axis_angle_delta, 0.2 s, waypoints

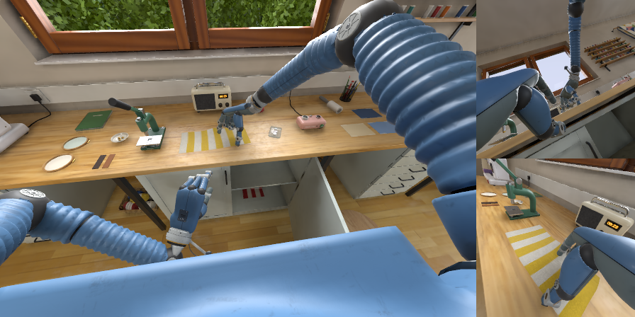R 820 -55 845, -20 27 -94, 80 60 0, 87, tips 26 -2 198, 27 151 200, 10 70 120, -19 65 107. L 526 61 820, 87 -36 -34, -31 12 -94, 41, tips 27 -28 198, 26 -121 200, 11 -70 120, -18 -65 107. Head -8 46. Camera 100 -10 1413, 68 -10 -73, -14 -99 0

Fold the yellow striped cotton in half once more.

right position: -1.2 0.1 -0.3; rotation: 0.00 0.01 1.00 11.0; gripper: 8.6; thumb: -0.1 0.0 0.0; index: 0.0 -0.1 0.1; middle: 0.0 0.0 -0.1; ring: 0.0 0.0 0.0
left gripper: 4.1; thumb: 0.0 0.0 0.0; index: 0.0 0.0 0.0; middle: 0.0 0.0 0.0; ring: 0.0 0.0 0.0
